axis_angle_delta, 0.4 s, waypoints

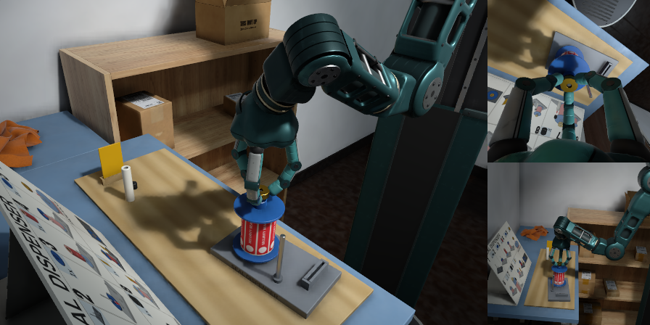R 408 -161 1009, 0 0 -100, 22 98 0, 24, tips 0 -19 152, 17 10 151, -19 11 152. Camera 827 84 1344, -72 -48 -51, -57 82 4

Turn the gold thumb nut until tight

position: 0.0 -0.1 0.1; rotation: 0.01 0.03 -1.00 5.3; gripper: 2.9; thumb: 0.0 -0.2 0.0; index: 0.2 0.2 0.0; middle: -0.3 0.2 0.0
